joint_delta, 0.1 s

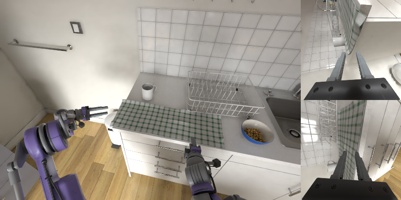R joints -16 5 153 -29 32 -57, 452 -100 56, 85 0 -52, -52 0 -85, 26. L joints 44 55 132 77 92 -1, 576 429 28, 63 -73 -26, -21 17 -96, 34. Torso joints 332. Camera 36 18 707, 71 16 -69, 22 -98 0

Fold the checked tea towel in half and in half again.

R399531499374554652500 L492512485501491479503
